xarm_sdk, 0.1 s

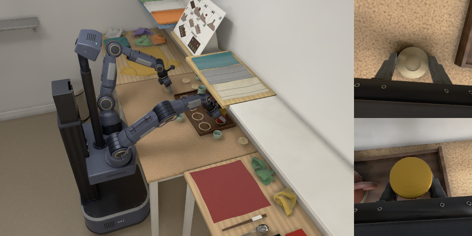R 719 -147 845, 64 -1 -77, 0 -100 1, 47. L 515 280 820, 34 4 -94, 14 -99 0, 59. Base. Camera -40 -1308 1993, 28 70 -65, 94 -34 3
right.set_servo_cartesian([719.3, -146.6, 844.8, 179.5, -39.8, 0.0])
right.set_gripper_position(366)
left.set_servo_cartesian([514.6, 280.0, 820.1, 179.8, -19.9, 8.0])
left.set_gripper_position(454)
base.move(0.0, 0.0, 0.0)

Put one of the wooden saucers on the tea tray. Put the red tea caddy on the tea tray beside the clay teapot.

right.set_servo_cartesian([721.2, -146.2, 842.9, 179.5, -39.9, 0.0])
right.set_gripper_position(329)
left.set_servo_cartesian([514.6, 279.9, 820.2, 179.8, -20.0, 8.0])
left.set_gripper_position(415)
